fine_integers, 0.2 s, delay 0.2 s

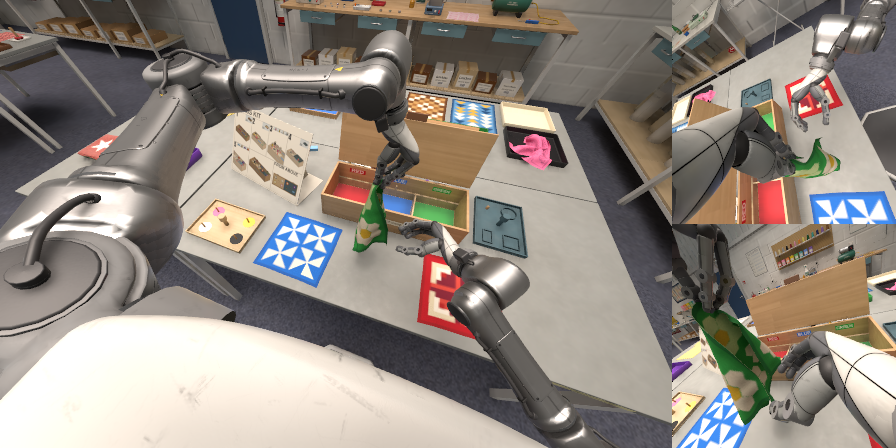R 486 -36 223, 0 82 -58, 100 0 -1, 44, tips 14 21 134, 25 81 135, 7 81 135, -12 81 131. L 530 58 368, -12 32 -94, -33 88 35, 0, tips 17 -42 135, 26 -56 136, 6 -55 136, -11 -51 132. Base. Head 20 54. Camera 123 25 744, 54 20 -82, 34 -94 0
48555,-3585,22289,-16482,-16401,-8497,4350,1373,2106,13400,2480,8061,13539,665,8091,13506,-1175,8079,13087,53047,5784,36815,5438,-29807,-5325,0,1697,-4173,13543,2558,-5551,13613,596,-5539,13611,-1091,-5129,13176,0,0,0,3508,9507

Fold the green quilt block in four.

48486,-2900,21742,-16484,-16414,-8495,4370,1390,2109,13402,2477,8066,13536,662,8095,13502,-1172,8084,13083,53044,5790,36815,5438,-29803,-5340,0,1977,-6359,12754,2213,-4258,13118,567,-4847,13256,-1092,-5124,13177,-20,20,5,3507,9506
